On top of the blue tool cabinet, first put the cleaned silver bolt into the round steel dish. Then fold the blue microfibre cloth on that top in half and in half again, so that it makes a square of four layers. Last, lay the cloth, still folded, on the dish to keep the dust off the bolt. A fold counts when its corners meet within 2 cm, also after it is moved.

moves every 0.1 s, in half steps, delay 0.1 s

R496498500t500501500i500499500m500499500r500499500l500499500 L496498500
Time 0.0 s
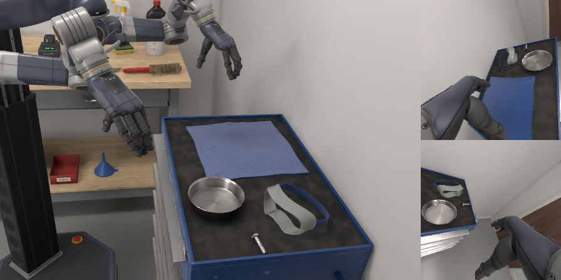C532 R466620435500600500583500444096t515488623i521606624m504606625r487607622l472604602e427616505 L515622539500600500417500556096t515512623i521394624m504394625r487393622l472396602e478617614

Rt502512502m500486501r500490501l500490505
Rt504522503i501494502r499483503l497486506
Rt505537502i500491502m500489500r497483502l496485506
Rt504537498i500493501r497483501l497485504
Rt504537493m500498499r499483499l498485503
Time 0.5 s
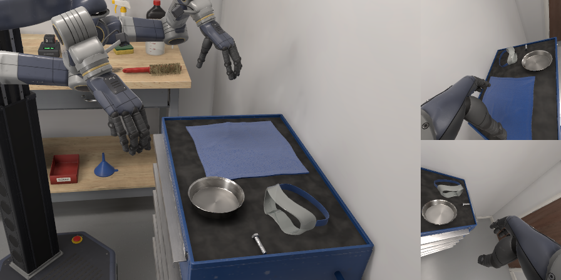C532 R466620435500600500583500444061t519518627i521597626m504592626r485588624l468588609e427616505 L514622539500600500417500556096t515512623i521394624m504394625r487393622l472396602e478617614

Rt504533489i500495500r501484498l500485502
Rt503525491i500493501r502484497l502486500
Rt502514494i500493500r502485496l504486499
Ri500495499r502485495l505487498
Ri500496499r502486494l505487497
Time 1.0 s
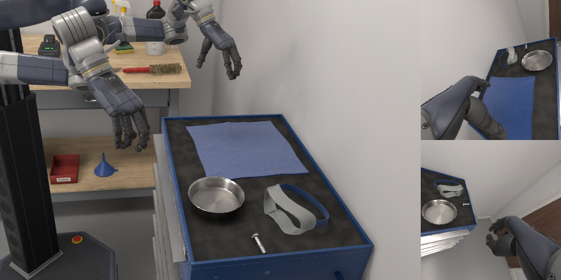C532 R466620435500600500583500444015t524559615i521588626m504591625r487562620l470564611e427616505 L514622539500600500417500556096t515512623i521394624m504394625r487393622l472396602e478617614

Ri500495499r502486493l505488496
Rr502487492l505488495
Ri500498500r501488491l505489494
Rr501489491l505489494
Rr501490490l504490493
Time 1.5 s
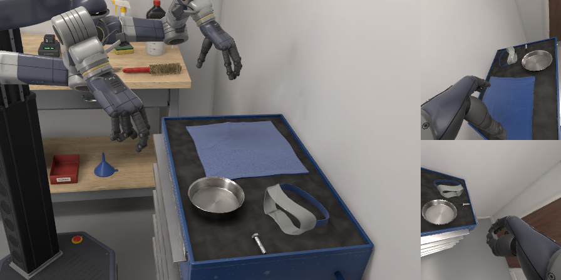C532 R466620435500600500583500444011t524561614i521583625m504591625r490540607l479544603e427616505 L514622539500600500417500556096t515512623i521394624m504394625r487393622l472396602e478617614

R494500499r502490489l504490492
Rr501491489l504491491
R494498499r501492488l504494492
Rr501494489l504496494
Rr501497491l503498495
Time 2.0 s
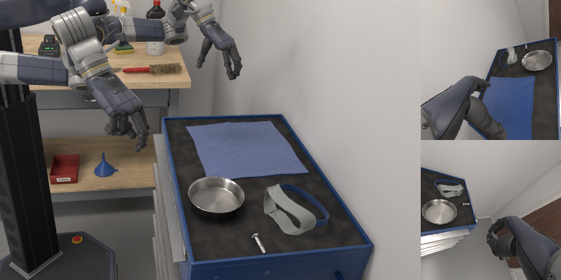C532 R465620435500600500583500444011t524561614i521583625m504591625r492525590l481529591e427616505 L514622539500600500417500556096t515512623i521394624m504394625r487393622l472396602e478617614

R496500498r500499493l503499495
R496508498r500500494l503500496e500508498 L496506500e500508500
R496520500r500500495l503500496e500520498 L496518500e500520500
R498530500r500501495l502500496e500532500 L498530500e502532498
R498540500r499501495l502500496e500542498 L498542500e502544498
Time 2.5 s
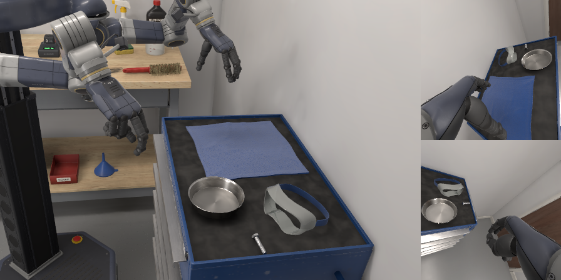C532 R465623435500600500583500444011t524560614i521583625m504591625r493524580l483527583e427618505 L514625539500600500417500556096t515512623i521394624m504394625r487393622l472396602e477619615

R496550500r499501495l502500496e500550500 L496550498e500550498
R496550500r499502496l502501496e500548500 L496548498e500548500
R496546500r499502496l502501496e500546500 L496544500e500546500
R496542500r499502496l502501496e500544498 L496540500e502542498
R496542500r500502496l502501495e500544498 L496540500e502546496
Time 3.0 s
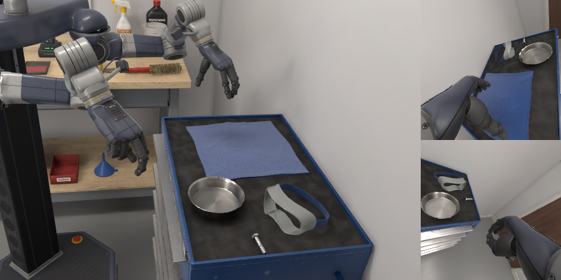C532 R465637435500600500583500444011t524560614i521583625m504591625r492526572l482527576e427631505 L514638539500600500417500556096t515512623i521394624m504394625r487393622l472396602e477632615

R496542500r500502496l502501495e500544498 L498540500e500544498
R496534498r499503496l502501495e500536498 L498534500e500536500
R496532498r499503497l502501495e500534498 L496532500e500534500
R496530500r499503497l501501495e500532498 L496528500e502532498
R498534500r499503497l501501496e500534498 L496532500e502536498
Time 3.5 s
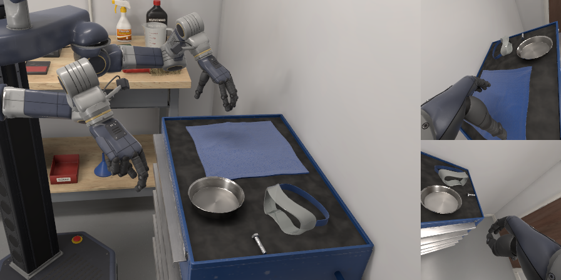C532 R465647435500600500583500444011t524560614i521583625m504591625r491531565l482528569e427642505 L514649539500600500417500556096t515512623i521394624m504394625r487393622l472396602e477643615

R498538500r499503497l501502496e500540500 L496538500e502540498
R496542500r499503497l501502496e500544498 L498542500e500544498
R496536500r499503497l501502496e500538498 L498534500e500536498
R496528500r500503497l501502496e500528498 L496526498e502528498
R496518500l500502496e502522496 L496518498e504522496
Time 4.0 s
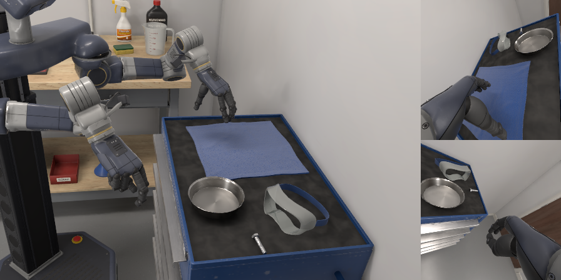C532 R465657435500600500583500444011t524560614i521583625m504591625r490536560l481531563e427652505 L515659539500600500417500556096t515512623i521394624m504394625r487393622l472396602e477653615

Rl500502497 L496506500
Rl500502497
Rl500503497
Rl500503497
Rl500503497
Ri500510500m500512500l500502498
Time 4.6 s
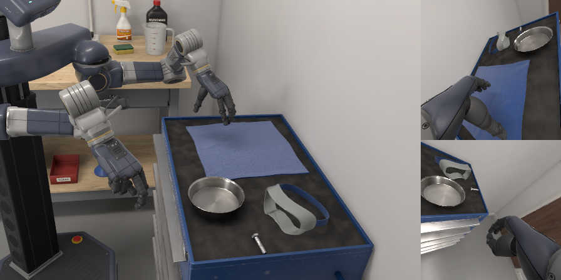C532 R465659435500600500583500444011t524560614i521583625m504591625r491537558l480535557e427655505 L514660539500600500417500556096t515512623i521394624m504394625r487393622l472396602e478656614

Ri500509500m500515499
Ri500508500m500513499l500501499
Ri500505500m500509500
Ri500504500
Ri500504500
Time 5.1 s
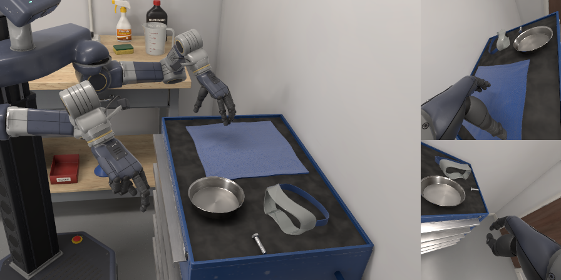C532 R465659435500600500583500444025t524560614i521594626m504607625r491537558l479538554e427655505 L514661539500600500417500556096t515512623i521394624m504394625r487393622l472396602e478656614

Ri500504500
Ri500503500
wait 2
R526504498495492493500
R554508497489486487500
R571512496487482483500
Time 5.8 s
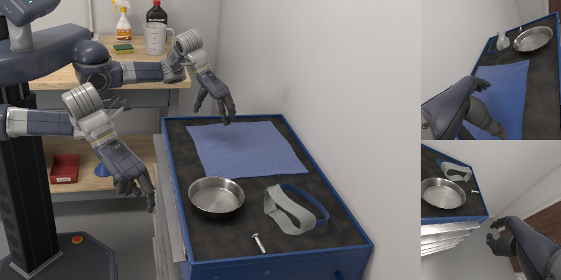C532 R469660435503600497585496447029t524560614i521600626m504610625r491537558l479538554e427656505 L514661539500600500417500556096t515512623i521394624m504394625r487393622l472396602e478656614

R575514497487480483500
R575512495487480483500e498514498
R575512495486480481500
R577514497486480481500
R577514497486480481500
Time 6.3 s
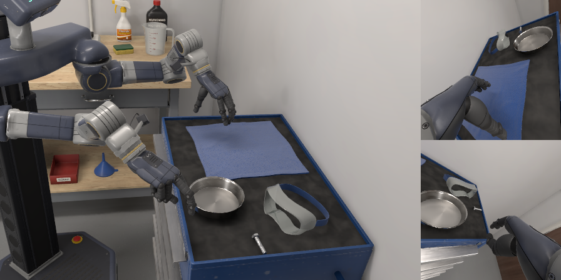C532 R491663433520597487591477466029t524560614i521600626m504610625r491537558l479538554e427660504 L514661539500600500417500556096t515512623i521394624m504394625r487393622l472396602e477656615

R577514495486480481500
R577512493486480481500
R575514495486480481500e502506476
R575516495486480481500
R575520493487482483500
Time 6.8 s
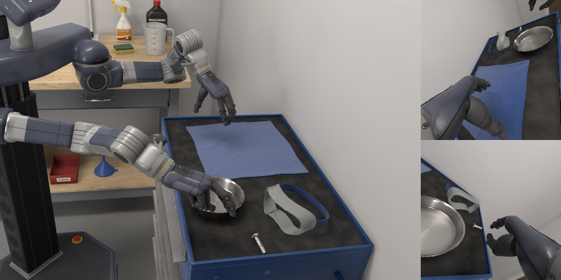C532 R514667431538590480590459488029t524560614i521600626m504610625r491537558l479538554e427663498 L514661539500600500417500556096t515512623i521394624m504394625r487393622l472396602e477656615

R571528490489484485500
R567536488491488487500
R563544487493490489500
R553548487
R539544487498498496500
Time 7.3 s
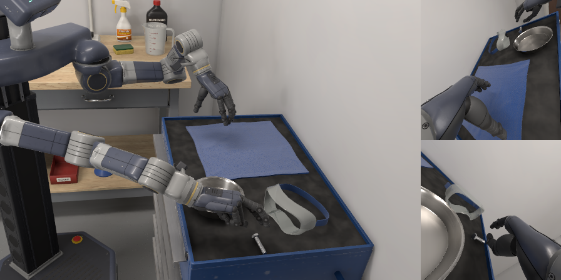C532 R534677428550584478586450502029t524560614i521599626m504610625r491537558l479538554e427664485 L514661539500600500417500556096t515512623i521394624m504394625r487393622l472396602e477656615

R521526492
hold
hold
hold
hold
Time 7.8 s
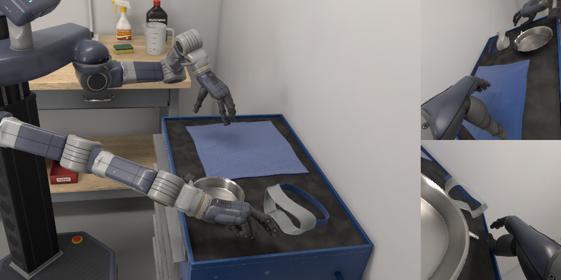C532 R538682427551583478586448503029t524560614i521599626m504610625r491537558l479538554e427663478 L514661539500600500417500556096t515512623i521394624m504394625r487393622l472396602e477656615

hold
R486498517498484502500
R477496534495466506500
R474496540495460508500
R477500536497462508500
R482512525499472506500
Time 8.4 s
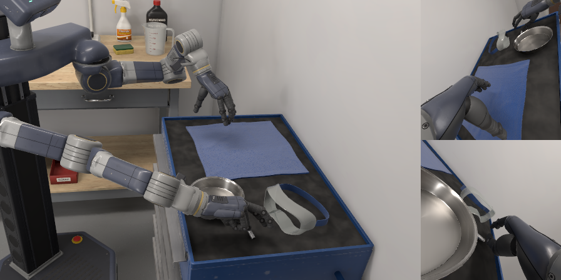C532 R535682433551585486585452521029t524560614i521599626m504610625r491537558l479538554e427663478 L514661539500600500417500556096t515512623i521394624m504394625r487393622l472396602e477656615

R489520511500484502500
R493516505
hold
hold
hold
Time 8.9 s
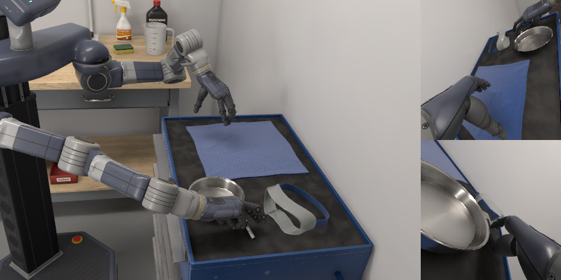C532 R533685437551586493582454534029t524560614i521599626m504610625r491537558l479538554e426663475 L514661539500600500417500556096t515512623i521394624m504394625r487393622l472396602e477656615

hold
R496502500
R496506500
R496510500
R496510500
R496510500
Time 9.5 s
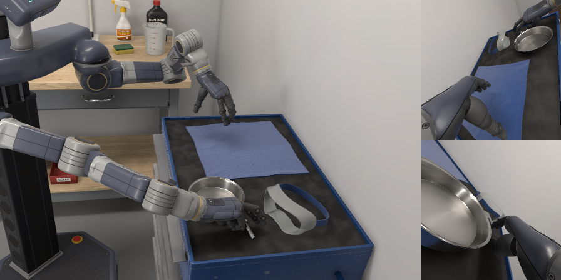C532 R533687437551586493582454533029t524560614i521599626m504610625r491537558l479538554e426664475 L514661539500600500417500556096t515512623i521394624m504394625r487393622l472396602e477656615

R496510500
R496510500
Rt499500499e500494498
R498508502t497499500
hold
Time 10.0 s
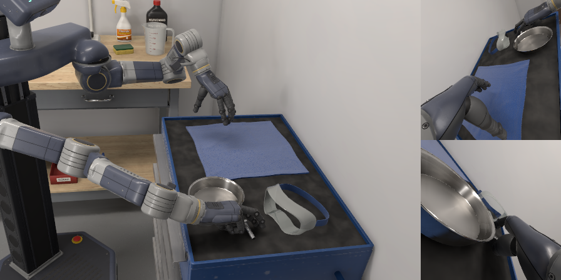C532 R533689437551586493582454533026t524563612i521599626m504610625r491537558l479538554e426664476 L514660539500600500417500556096t515512623i521394624m504394625r487393622l472396602e477656615

Rt497496501
Rt498494502
R498500500t498494503
R498496500t498494504
R498494500t498494505
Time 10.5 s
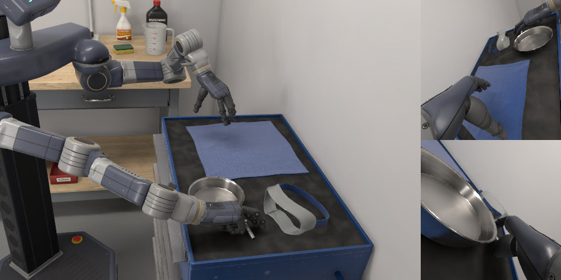C532 R534689437551586493582454533027t521563610i521599626m504610625r491537558l479538554e426664476 L514661539500600500417500556096t515512623i521394624m504394625r487393622l472396602e477656615

Rt498496505
Rt499500503
Rt499502502
Rt500503501
Rt500502499i500495501
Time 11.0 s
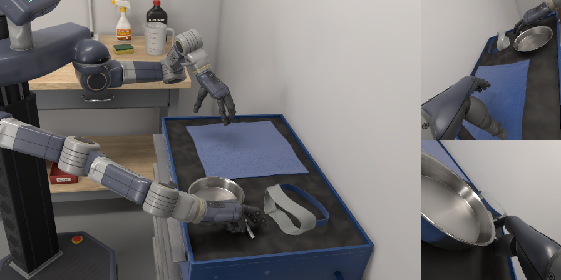C532 R534688437551586493582454533027t520563614i521599626m504610625r491537558l479538554e426663475 L514661539500600500417500556096t515512623i521394624m504394625r487393622l472396602e477656615

Rt500499500i501492502
Rt500494502i502492502
Rt500494502i502492501
Rt500494502i501492501
R496500500t500494502i500492501
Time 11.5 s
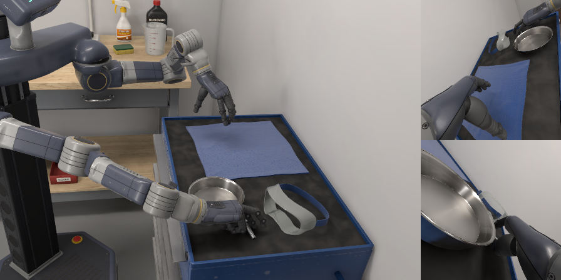C532 R534688437551586493582454533023t520562613i523590628m504610625r491537558l479538554e426663476 L514661539500600500417500556096t515512623i521394624m504394625r487393622l472396602e477656615

Ri499492501
Rt501496501i499492500
Rt501499499i499493500
Rt501503498
Rt501506497
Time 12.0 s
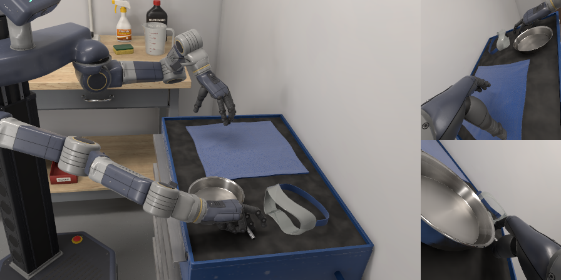C532 R534688437551586493582454533022t520559613i523581629m504610625r491537558l479538554e426663475 L514661539500600500417500556096t515512623i521394624m504394625r487393622l472396602e477656615

Rt502503500
Rt503500502
Rt502498503
Rt500498503
R496502500500500496500t499498502
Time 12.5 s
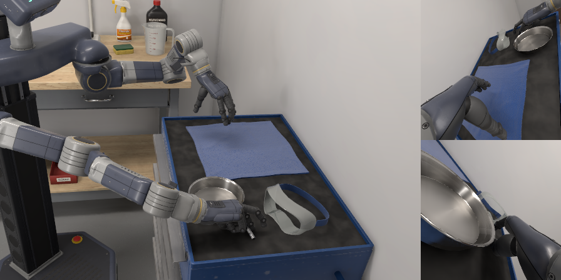C532 R534688437551586493582454533019t523562614i522582629m504610625r491537558l479538554e426663475 L514661539500600500417500556096t515512623i521394624m504394625r487393622l472396602e477656615

R496504500503500490500t497498501
R496504500505500488500t498498500
R496504498503500490500t498496501
R496504498503500494500t498496501
Rt499497500
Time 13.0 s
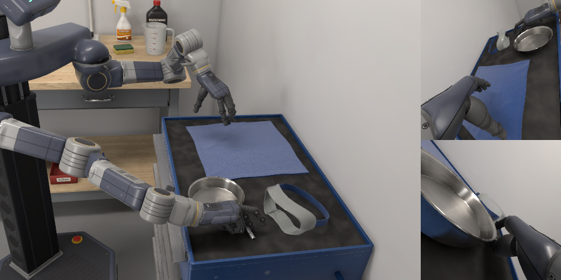C532 R534688438557582495578447532019t521561614i522580629m504610625r491537558l479538554e426666477 L514661539500600500417500556096t515512623i521394624m504394625r487393622l472396602e477656615

R496502498t499499500
Rt500501499
Rt500503499
Rt500505499
Rt500506498
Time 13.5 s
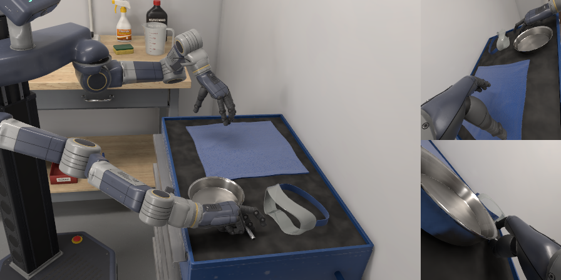C532 R534689437558581496578446532018t521562612i522580629m504610625r491537558l479538554e426666477 L514661539500600500417500556096t515512623i521394624m504394625r487393622l472396602e477656615

Rt500505499
Rt500503499
Rt500501500
R498496500t500498500
R498492500t499494502
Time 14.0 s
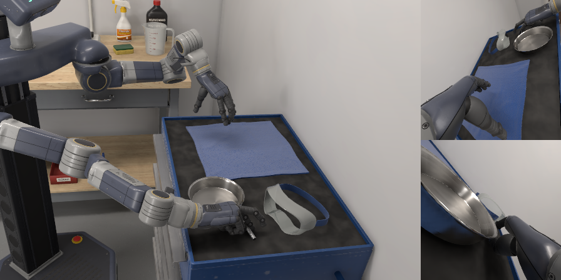C532 R534689437558581496578446532016t520564613i522581629m504610625r491537558l479538554e426666477 L514661539500600500417500556096t515512623i521394624m504394625r487393622l472396602e477656615

R496490500t499494502
R496486500t499494502
R496482502t500498500i500497500
R496480502t503502499
R496478500t504503499i500498500
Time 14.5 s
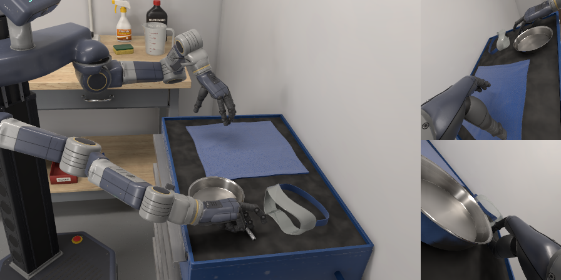C532 R534686437558581495578446532021t519557615i522576629m504610625r491537558l479538554e426665477 L514661539500600500417500556096t515512623i521394624m504394625r487393622l472396602e477656615

R496480500t504503500
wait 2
Ri498503500
hold
Ri499503500
Ri500503500
Ri500503500
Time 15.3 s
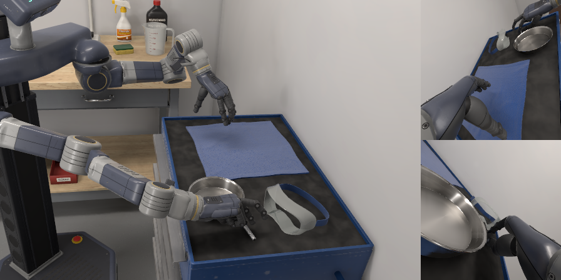C532 R534683437558581495578446532019t524560615i520579629m504610625r491537558l479538554e427664478 L514661539500600500417500556096t515512623i521394624m504394625r487393622l472396602e477656615

Ri500503500
Ri500503500
Ri500503500
Ri500503500
Ri500503500
Ri500503500
Ri500503500
R496498498500498500500i500504500
R499502490504492500500i500504500
R501506484506486501500i500504500
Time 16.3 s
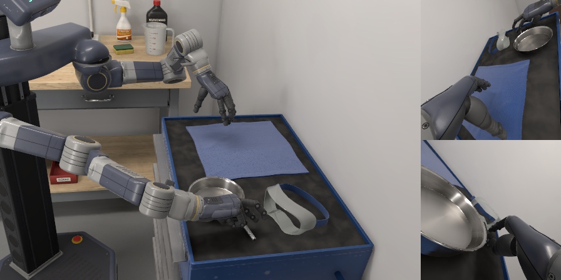C532 R534683437558582498577446533024t524560615i521589628m504610625r491537558l479538554e426662474 L514661539500600500417500556096t515512623i521394624m504394625r487393622l472396602e477656615

R497510488504488500500
R494514495i500504499
R496516504i500504499
R498514504
R498508502
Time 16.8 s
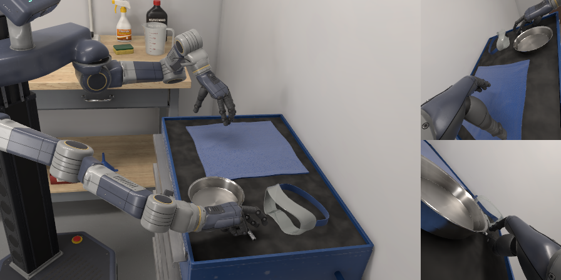C532 R535687436558582502576446537025t524560615i521591628m504610625r491537558l479538554e424660466 L514661539500600500417500556096t515512623i521394624m504394625r487393622l472396602e477656615

R496504500
R496502502
hold
Rt500500499i500504499
Rt499501499
Rt500500499
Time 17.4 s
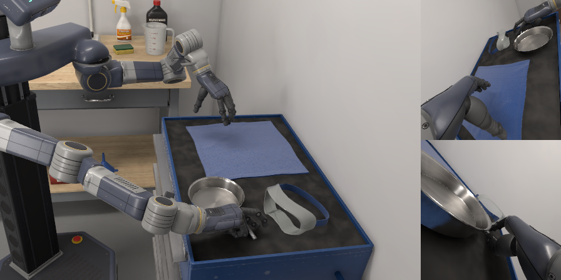C532 R535688436558582502576446536025t523561614i521592628m504610625r491537558l479538554e424661466 L514661539500600500417500556096t515512623i521394624m504394625r487393622l472396602e477656615

R494498499t501500500
hold
R492498501
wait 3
Ri501504499
hold
Ri502491502
hold
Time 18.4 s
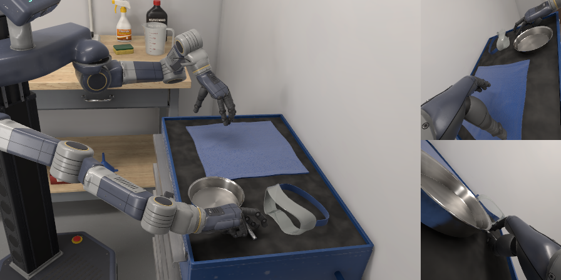C532 R535688436558582502576446536025t525561614i521593628m504610625r491537558l479538554e424661466 L514661539500600500417500556096t515512623i521394624m504394625r487393622l472396602e477656615

Ri501491501
Ri500491501
Ri500491500
R496498500t499500500i500491500
Rt497501499i500491500
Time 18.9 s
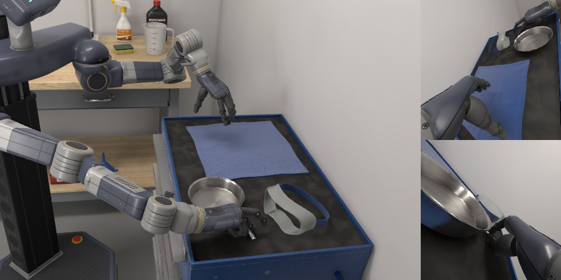C532 R535688436558582502576446536019t525560614i523578629m504610625r491537558l479538554e424661466 L514661539500600500417500556096t515512623i521394624m504394625r487393622l472396602e477656615

Rt496503498i500491500
Rt497504497
Rt498506496
Rt499507495
hold
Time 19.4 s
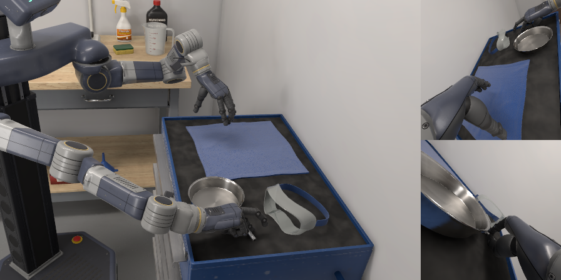C532 R535688436558582502576445536018t521560614i523577630m504610625r491537558l479538554e424661466 L514661539500600500417500556096t515512623i521394624m504394625r487393622l472396602e477656615

R494498501
R494496501
R496494502
R496492500
R496492500
